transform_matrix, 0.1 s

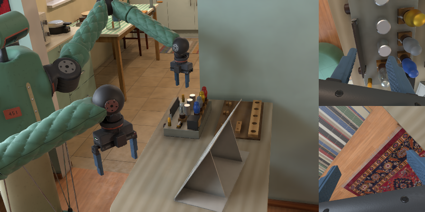R 797 68 330, 0 0 -100, 0 100 0, 110. L 257 793 199, 0 -1 -100, 97 25 0, 50. Base. Camera 1647 -378 972, -73 53 -44, 62 78 -8
right matrix: -1.000 0.000 -0.002 0.797 0.000 1.000 -0.003 0.068 0.002 -0.003 -1.000 0.330; gripper: 0.110
left matrix: -0.252 0.968 -0.002 0.257 0.968 0.252 -0.006 0.793 -0.005 -0.004 -1.000 0.199; gripper: 0.050
base: 0.000 0.000 0.000

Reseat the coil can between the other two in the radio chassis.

right matrix: -1.000 0.000 -0.001 0.797 0.000 1.000 -0.004 0.068 0.001 -0.004 -1.000 0.330
left matrix: 0.017 1.000 0.000 0.264 1.000 -0.017 0.000 0.822 0.000 0.000 -1.000 0.153
